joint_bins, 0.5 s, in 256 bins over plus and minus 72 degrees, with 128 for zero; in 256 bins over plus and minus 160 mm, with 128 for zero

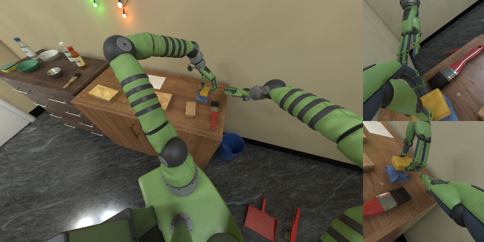R joints -27 61 36 76 -40 35 -7, 516 341 868, 1 4 -100, 22 98 4, 31, tips 63 122 85, 27 162 112, 4 173 119. L joints -68 -28 -92 106 -9 56 -80, 434 535 878, 2 -2 -100, -64 77 -2, 50, tips 15 -8 146, 24 -73 144, 6 -74 144. Torso joints 309. Camera 6 66 1411, 27 50 -82, 88 -48 0

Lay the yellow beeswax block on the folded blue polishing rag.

128 128 128 128 128 128 128 66 128 128 128 128 128 128 128 128 128 124 124 122 131 124 123 127 77 129 129 127 128 128 128 128 128 128 128
